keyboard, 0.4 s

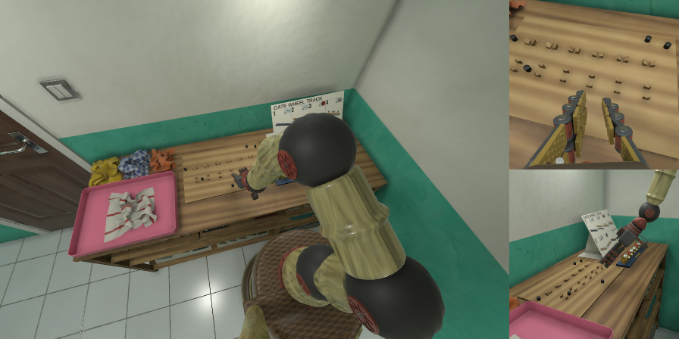R -76 829 469, -30 79 53, 87 0 50, 23. Base. Camera 933, 0 85 52, 100 0 0

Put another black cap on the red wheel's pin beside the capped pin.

> a24 f24 s9 i9 q3 j5
